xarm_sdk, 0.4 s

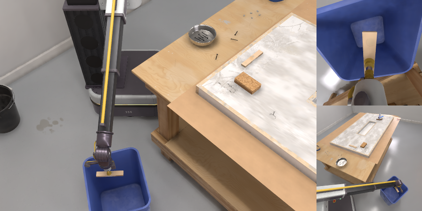R 9 -933 484, 0 0 -100, -31 95 0, 0. Camera 378 -1790 2151, -6 61 -79, 100 4 -5
arm.set_servo_cartesian([8.8, -933.3, 484.1, 179.8, 0.0, -162.0])
arm.set_gripper_position(0)

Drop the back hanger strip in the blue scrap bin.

arm.set_servo_cartesian([9.2, -933.8, 465.2, 179.8, 0.0, -162.0])
